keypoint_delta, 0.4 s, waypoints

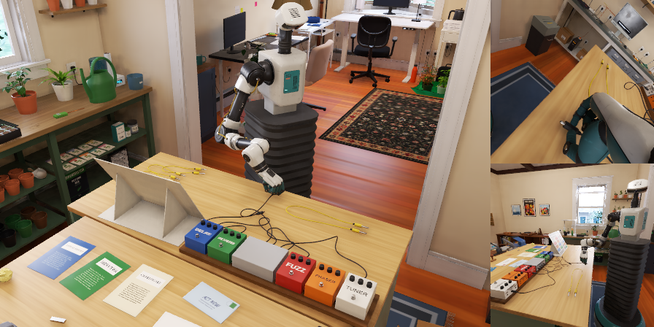R 130 1041 1608, 0 100 0, 90 0 -43, 1, tips 17 34 106, 19 56 108, 7 45 63, -10 42 56, -22 41 51. Base. Camera 1051, 0 48 88, 100 0 0

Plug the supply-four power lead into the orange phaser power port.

R500481500503500499495500503t501506497i501493496m500500500r499501499l500500500 B500500500
